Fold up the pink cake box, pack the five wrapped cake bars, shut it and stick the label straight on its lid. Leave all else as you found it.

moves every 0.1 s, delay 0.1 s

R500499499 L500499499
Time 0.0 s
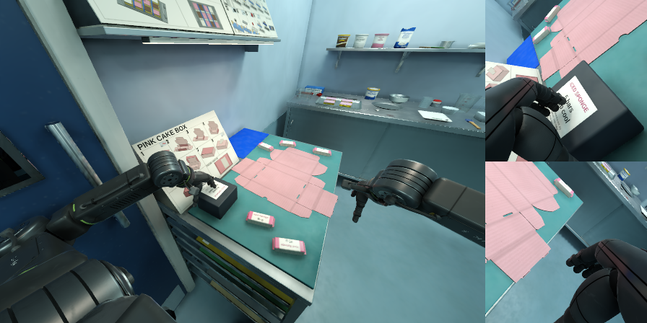C535 R587594332500600500549500587081t513490603i518589604m503589605r489590602l476588586e619555249 L471605353500600500452500412081t513510603i518411604m503410605r489410602l476412586e397582296 E529536

E492501
E473502
E444504
E412507
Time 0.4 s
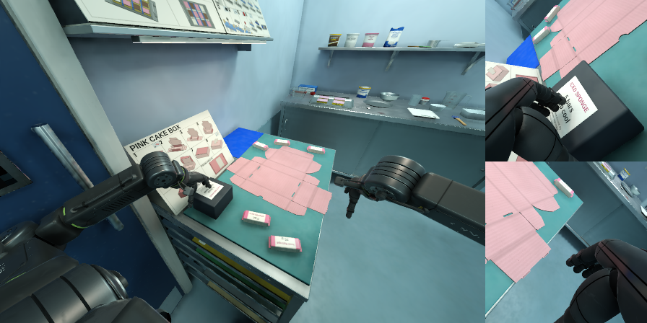C536 R577594340500600500540500592081t513490603i518589604m503589605r489590602l476588586e617555260 L459605349500600500460500408081t513510603i518411604m503410605r489410602l476412586e391582286 E524536

E383509
R501500498 E360511
E346512
E341512
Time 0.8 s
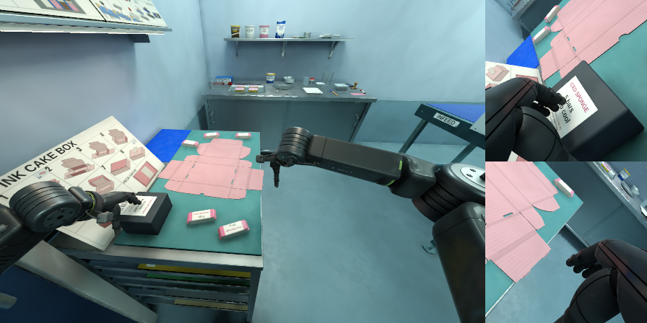C538 R510594362500600500486500599081t513490603i518589604m503589605r489590602l476588586e586554316 L405604309500600500514500401081t513510603i518411604m503410605r489410602l476412586e380581219 E492538

E345511
E359510
E381509
E410507
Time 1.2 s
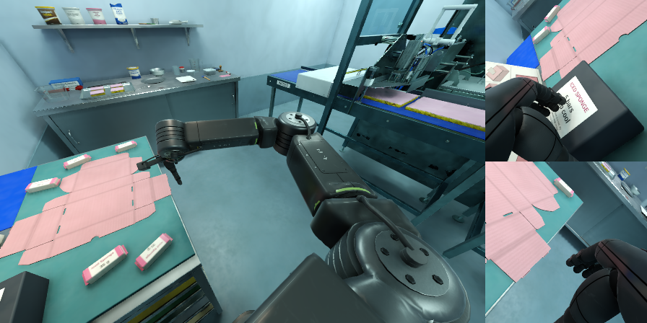C540 R440593346500600500435500576081t513490603i518589604m503589605r489590602l476588586e529553348 L380603244500600500565500424081t513510603i518411604m503410605r489410602l476412586e408581155 E460541

E444505
hold
hold
hold
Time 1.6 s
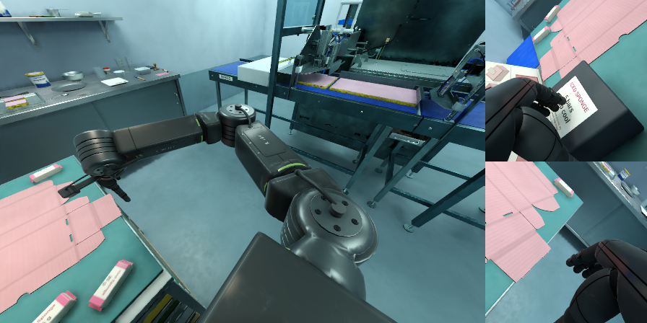C541 R414593327500600500418500558081t513490603i518589604m503589605r489590602l476588586e500553350 L381603214500600500582500443081t513510603i518411604m503410605r489410602l476412586e430580134 E445542

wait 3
E501500
E514501
E540503
E574506
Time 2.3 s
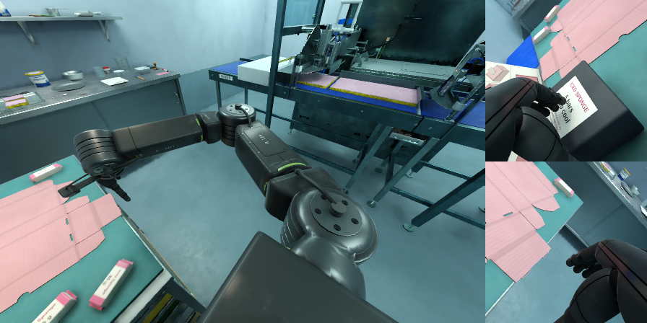C542 R416593329500600500420500559081t513490603i518589604m503589605r489590602l476588586e503553351 L381603216500600500581500441081t513510603i518411604m503410605r489410602l476412586e428580136 E447542

E605508
E626510
E631510
E620509
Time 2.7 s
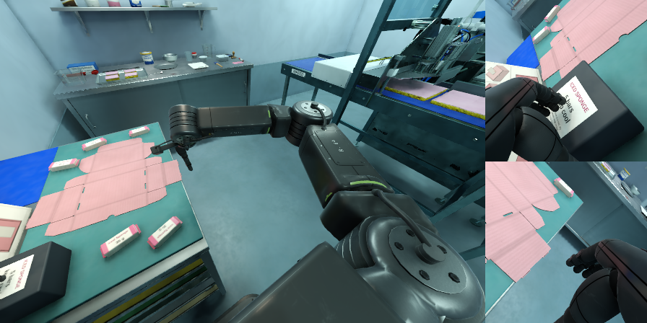C544 R474592360500600500459500591081t513490603i518589604m503589605r489590602l476588586e560552337 L388602280500600500541500409081t513510603i518411604m503410605r489410602l476412586e389580186 E476544

E593507
E557505
hold
hold
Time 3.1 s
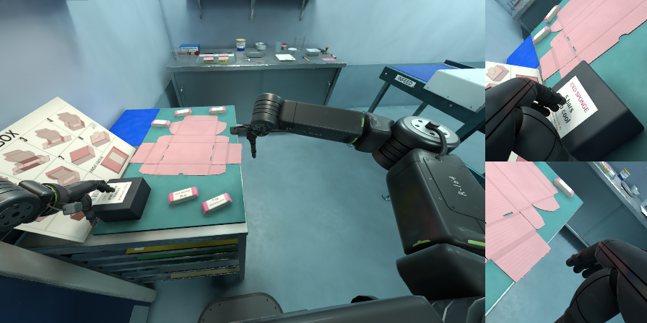C545 R514592364500600500489500599081t513490603i518589604m503589605r489590602l476588586e589552315 L407602313500600500511500401081t513510603i518411604m503410605r489410602l476412586e380579224 E494546

hold
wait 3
R501499499
R501494499e499496500 L501495499e500495501
R501487499e499488500 L501487499e500487501
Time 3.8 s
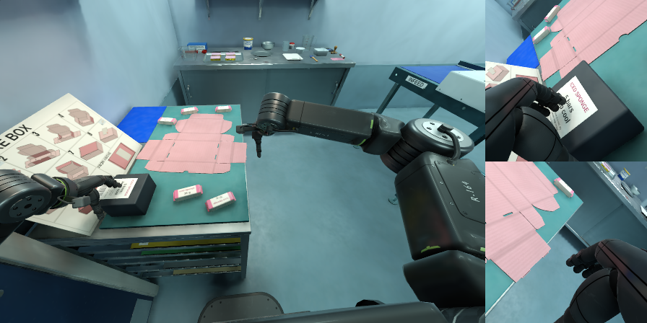C546 R516592363500600500491500600081t513490603i518589604m503589605r489590602l476588586e590552313 L409602315500600500509500400081t513510603i518411604m503410605r489410602l476412586e380579227 E495546

R501477499e499478500 L501477498e499477501
R501469499e499473500 L501469498e498471502
R501468499e499472500 L501467498e498470502
R501469499e499473500 L501469499e499471502
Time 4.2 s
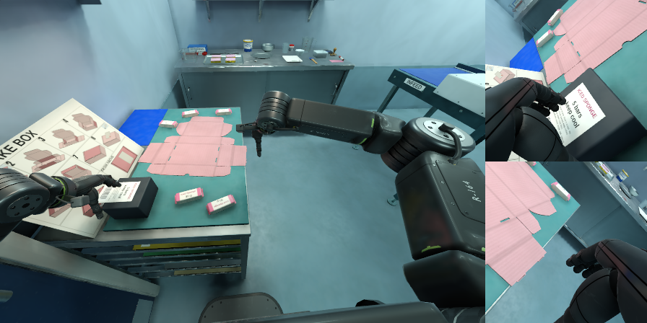C546 R516590363500600500491500600081t513490603i518589604m503589605r489590602l476588586e590553313 L409600315500600500509500400081t513510603i518411604m503410605r489410602l476412586e380580227 E495546

R501471499e499472500 L501471499e500471501
R501473499e499472500 L501473499e500471500
R501478499e500475500 L501478499e501474499
R501486499 L501486499
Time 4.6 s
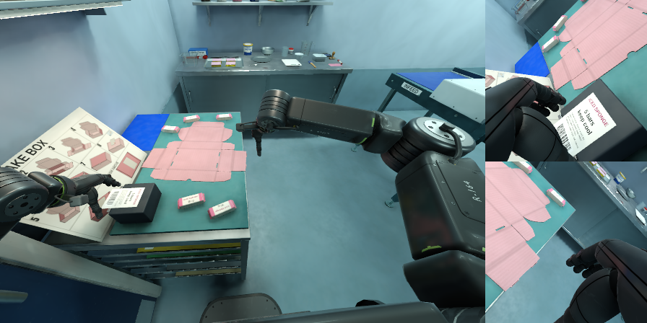C546 R516591363500600500491500600081t513490603i518589604m503589605r489590602l476588586e590552313 L409601315500600500509500400081t513510603i518411604m503410605r489410602l476412586e380579227 E495546

hold
hold
hold
hold
hold
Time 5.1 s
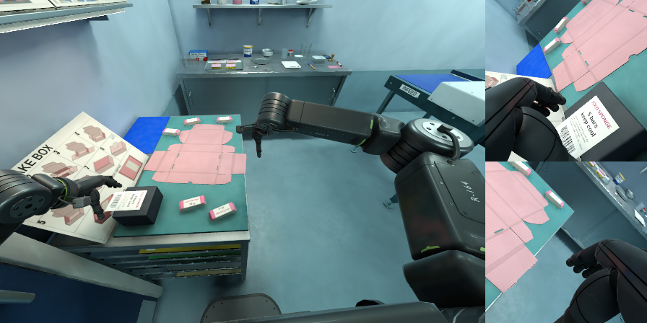C546 R516592363500600500491500600081t513490603i518589604m503589605r489590602l476588586e590552313 L409602315500600500509500400081t513510603i518411604m503410605r489410602l476412586e380579227 E495546

B500499501
B501494505
B503484512
B504473520
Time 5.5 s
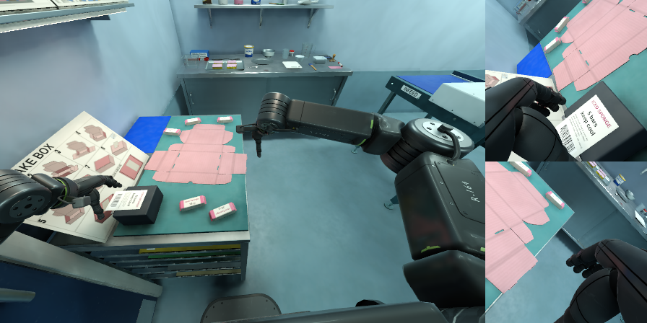C546 R517591364501600500491500600081t513490603i518589604m503589605r489590602l476588586e592552314 L410602315500600500509500400081t513510603i518411604m503410605r489410602l476412586e381579227 E495546

B506462528
B508453535
B510446540
B511440544
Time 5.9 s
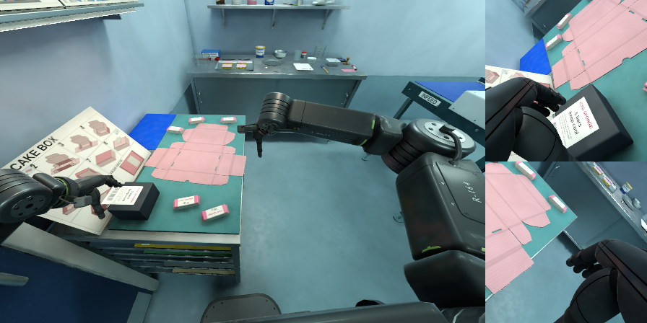C546 R517591364500600500491500600081t513490603i518589604m503589605r489590602l476588586e590552311 L410602315500600500509500400081t513510603i518411604m503410605r489410602l476412586e377579229 E495546

B512436548
B512434550
B512434550
B512436548
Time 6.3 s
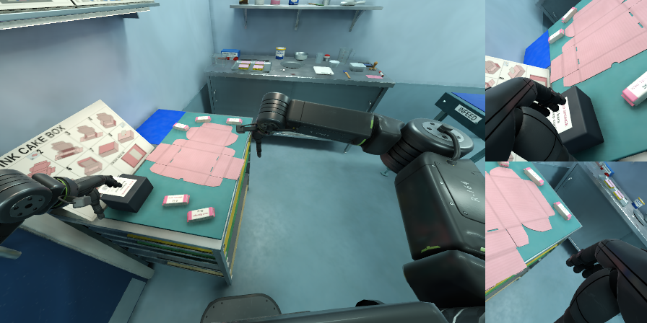C546 R517592364500600500491500600081t513490603i518589604m503589605r489590602l476588586e590552313 L409602315500600500509500400081t513510603i518411604m503410605r489410602l476412586e380579227 E495546

B511440545
B510445541
B509452536
B507460530
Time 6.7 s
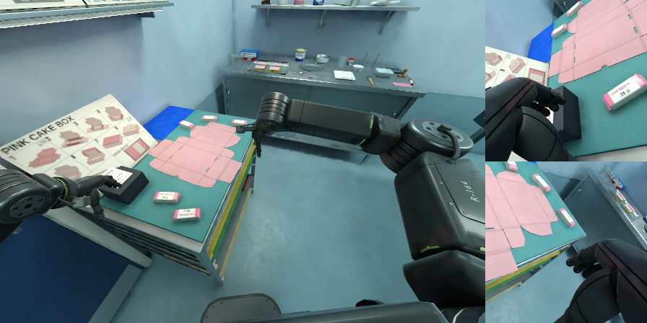C546 R516592364500600500491500600081t513490603i518589604m503589605r489590602l476588586e588552311 L409602315500600500509500400081t513510603i518411604m503410605r489410602l476412586e377579228 E495546

B505470523
B503480515
B501491507
B503495506
